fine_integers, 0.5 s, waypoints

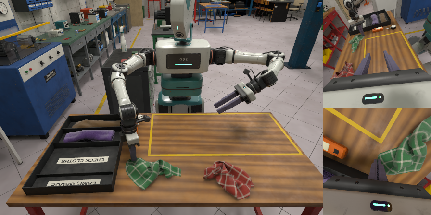R 628 -265 834, 2 0 -100, 93 37 1, 2. L 468 150 1006, 5 -82 -57, -100 -1 -9, 50. Base. Camera 1299 -106 1535, -85 -2 -53, -1 100 -2
62843,-26496,83350,17506,25938,145,234,46791,15013,100583,16323,-16974,9400,5040,0,0,0

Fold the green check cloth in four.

62830,-26120,84907,17517,25707,858,365,46835,14993,100559,16327,-16973,9391,5040,-4,2,-1
